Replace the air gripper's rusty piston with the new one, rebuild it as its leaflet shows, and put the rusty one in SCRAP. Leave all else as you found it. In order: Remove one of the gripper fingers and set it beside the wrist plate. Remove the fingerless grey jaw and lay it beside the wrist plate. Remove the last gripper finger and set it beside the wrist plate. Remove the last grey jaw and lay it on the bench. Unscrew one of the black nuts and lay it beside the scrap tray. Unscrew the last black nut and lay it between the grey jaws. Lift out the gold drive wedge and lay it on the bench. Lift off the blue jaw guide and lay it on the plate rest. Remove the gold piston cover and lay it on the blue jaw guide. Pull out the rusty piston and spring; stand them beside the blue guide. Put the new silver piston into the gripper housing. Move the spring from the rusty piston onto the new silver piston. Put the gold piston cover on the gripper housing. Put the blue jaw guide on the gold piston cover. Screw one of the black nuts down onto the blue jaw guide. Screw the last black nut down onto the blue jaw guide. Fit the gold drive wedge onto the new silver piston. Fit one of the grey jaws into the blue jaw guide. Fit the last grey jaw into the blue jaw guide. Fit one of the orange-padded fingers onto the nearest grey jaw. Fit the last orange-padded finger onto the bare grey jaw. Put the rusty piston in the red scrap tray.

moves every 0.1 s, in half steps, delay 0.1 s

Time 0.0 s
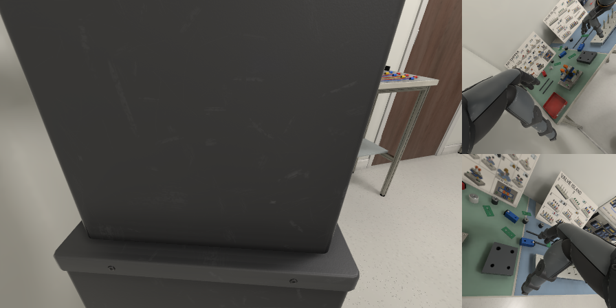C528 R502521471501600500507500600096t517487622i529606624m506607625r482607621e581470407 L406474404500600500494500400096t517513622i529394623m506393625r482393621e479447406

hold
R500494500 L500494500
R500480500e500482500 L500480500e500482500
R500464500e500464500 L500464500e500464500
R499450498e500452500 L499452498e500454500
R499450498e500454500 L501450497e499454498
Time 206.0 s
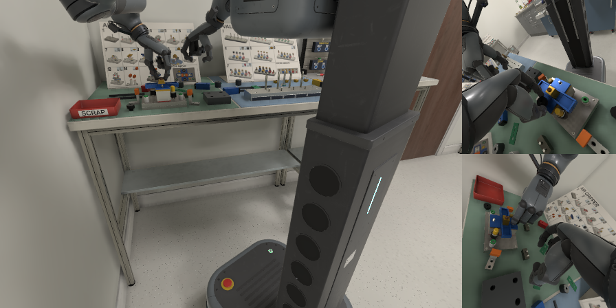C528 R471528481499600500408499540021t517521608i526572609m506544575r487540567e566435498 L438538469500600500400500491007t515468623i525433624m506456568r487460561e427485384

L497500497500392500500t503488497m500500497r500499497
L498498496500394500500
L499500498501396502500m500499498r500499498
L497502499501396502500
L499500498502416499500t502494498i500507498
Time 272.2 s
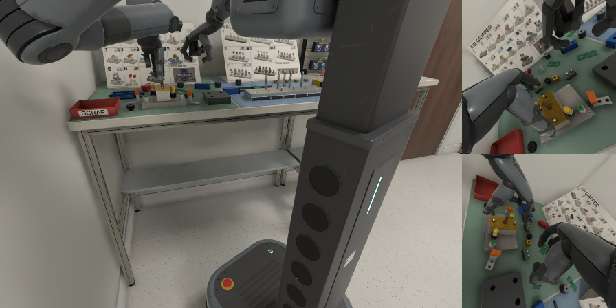C528 R471528481499600500408499540021t517521608i526572609m506544575r487540567e566435498 L441537460500600500529500404094t517508623i529398625m506397624r487460567e430499348

L504510498
hold
hold
hold
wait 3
L500512500
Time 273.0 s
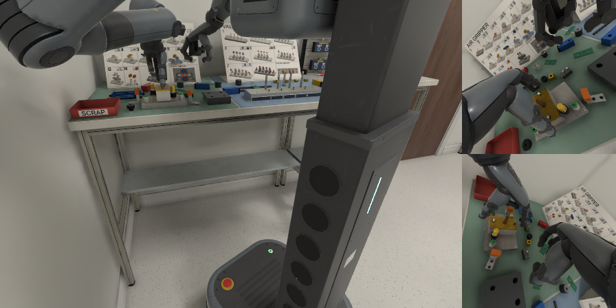C528 R471528481499600500408499540021t517521608i526572609m506544575r487540567e566435498 L441539460500600500529500404094t517508623i529398625m506397624r487460567e430500348

L499526498
L499530498
L499524498
L500512500
hold
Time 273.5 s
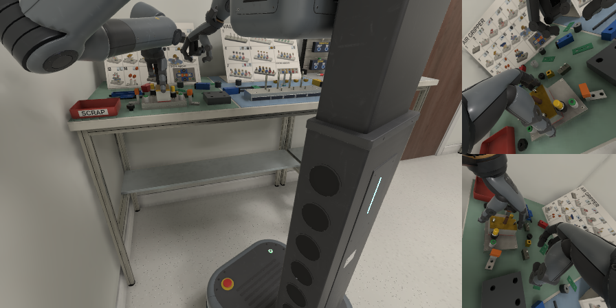C528 R471528481499600500408499540021t517521608i526572609m506544575r487540567e566435498 L441544460500600499529499404094t517508623i529398625m506397624r487460567e432502347

hold
Lt500496500i500503500m500503500
Lt500491500i499509500m500509500
Lt500488500i499512500m500513500
L502500499t500499500i500499500m500501500
L502500499500498500500t500491501i500503501m500504500r500500498
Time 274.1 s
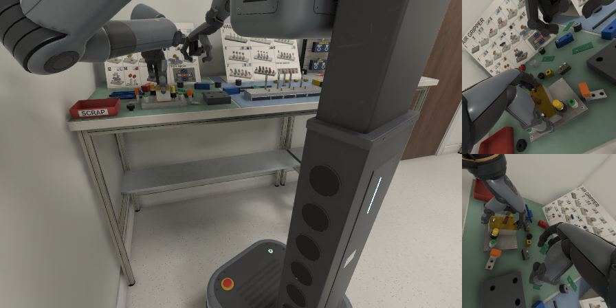C528 R471528481499600500408499540021t517521608i526572609m506544575r487540567e566435498 L441544460500600500529500404079t517500624i528405625m506404624r487460567e432502347

Lt500480501i499509502m500509500r500500497
L501500497t501471500i499515502m500514500r500500497
Lt501474500m500515500r500500497
Lt502475497i499515500m500515499r500500497
Lr500500497
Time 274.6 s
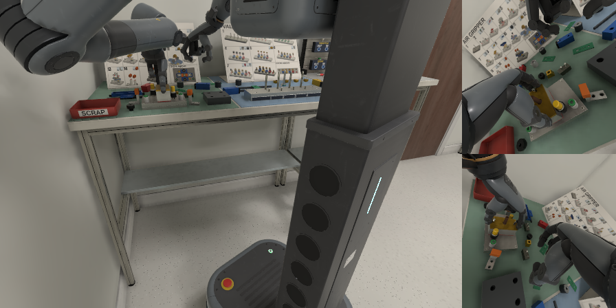C528 R471528481499600500408499540021t517521608i526572609m506544575r487540567e566435498 L441544460500600500530500405070t516493625i528406626m506406625r487460563e432502347

Lt502475497r500500497
Li499514500r500500497
L501500497
L499498498t502473497i499515500m500515499r500499498
L500496500
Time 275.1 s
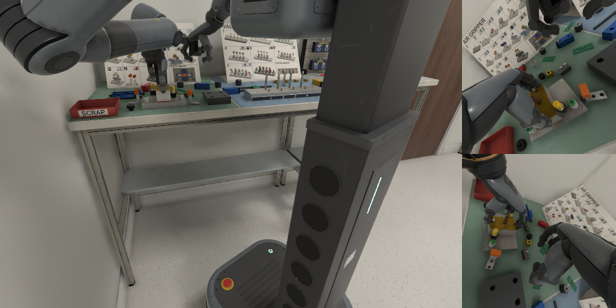C528 R471528481499600500408499540021t517521608i526572609m506544575r487540567e566435498 L441544460500600500530500405070t516493624i528407625m506407624r487460558e432502347

L500492500
L502490499r500499499
L501488497
hold
hold
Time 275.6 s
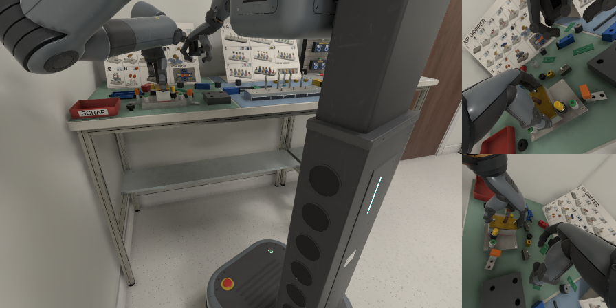C528 R471528481499600500408499540021t517521608i526572609m506544575r487540567e566435498 L441543460500600500530500405072t516495624i528406625m506406625r487458557e431502347

hold
hold
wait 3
L501494497
L501492497
L501490497
